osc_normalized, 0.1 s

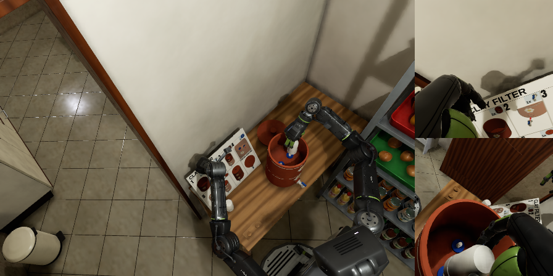R 493 -372 344, 0 0 -100, 3 100 0, 39, tips 16 18 124, 24 71 125, 7 73 125, -10 43 56, -22 41 51. L 680 23 369, -3 -14 -99, -98 -19 6, 30, tips 15 -16 124, 15 -77 125, 7 -44 74, -10 -40 66, -21 -39 59. Base. Camera 194 260 1645, 42 -23 -88, -67 -74 -13

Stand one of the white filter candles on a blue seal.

[0.000, 0.003, -0.035, 0.000, 0.000, 0.000, 0.51, 0.000, 0.000, 0.000, 0.000, 0.000, 0.000, 0.000, 0.000, 0.000, 0.000, 0.000, 0.000, 0.000, 0.000, 0.000, 0.000, 0.000, 0.000, 0.000, 0.000, 0.000, 0.39, 0.000, 0.000, 0.000, 0.000, 0.000, 0.000, 0.000, 0.000, 0.000, 0.000, 0.000, 0.000, 0.000, 0.000, 0.000, 0.000, 0.000, 0.000]
